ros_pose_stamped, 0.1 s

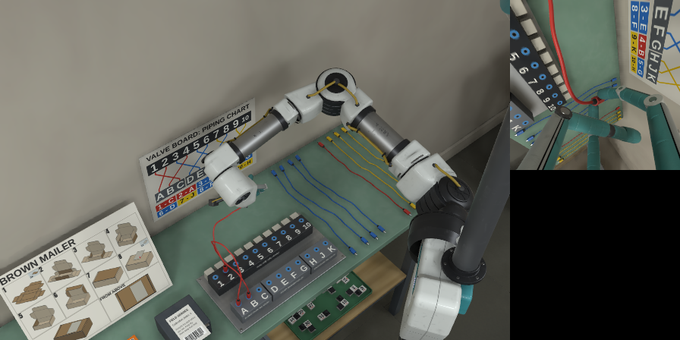R 544 -271 247, 8 -59 -81, 11 -80 59, 38, tips 0 53 155, 11 4 200, -11 4 200. Base. Camera 152 752 1565, 23 -63 -74, -95 -32 -2
pose: {position: {x: 0.5439, y: -0.2715, z: 0.2468}, orientation: {x: 0.948, y: 0.064, z: 0.022, w: 0.310}}
gripper: {position: 0.0381}
thumb: {thumb_x: 0.0000, thumb_y: 0.0532, thumb_z: 0.1546}
index: {index_x: 0.0112, index_y: 0.0043, index_z: 0.2000}
middle: {middle_x: -0.0106, middle_y: 0.0036, middle_z: 0.1995}
base: {forward: 0.0000, left: 0.0000, turn_left: 0.000}

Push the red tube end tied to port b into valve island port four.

pose: {position: {x: 0.5378, y: -0.2527, z: 0.2255}, orientation: {x: 0.982, y: 0.034, z: 0.007, w: 0.187}}
gripper: {position: 0.0232}
thumb: {thumb_x: 0.0000, thumb_y: 0.0535, thumb_z: 0.1547}
index: {index_x: 0.0033, index_y: 0.0028, index_z: 0.1975}
middle: {middle_x: -0.0034, middle_y: 0.0027, middle_z: 0.1975}
base: {forward: 0.0000, left: -0.0002, turn_left: 0.000}
